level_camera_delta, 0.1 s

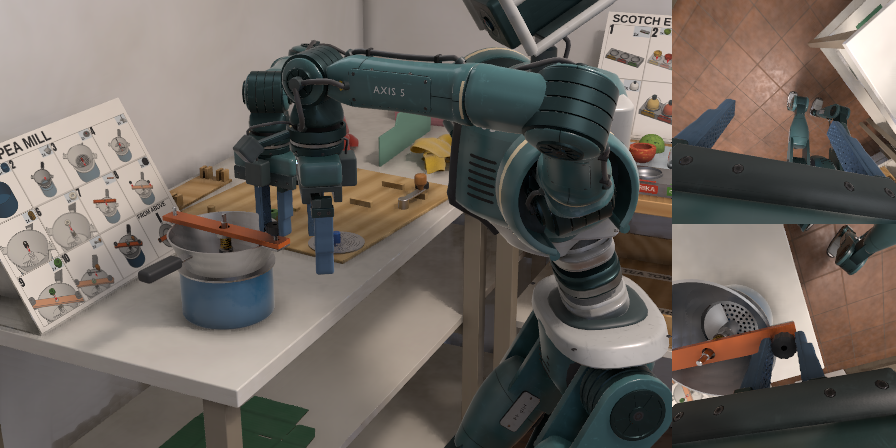R -110 627 1587, 0 100 0, 82 0 -57, 27. L -33 522 1255, 0 100 0, -10 0 100, 110. Base. Camera 1658, -1 37 93, 100 3 0

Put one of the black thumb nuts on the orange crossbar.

R500501500500500500473 L500500500 B500500500
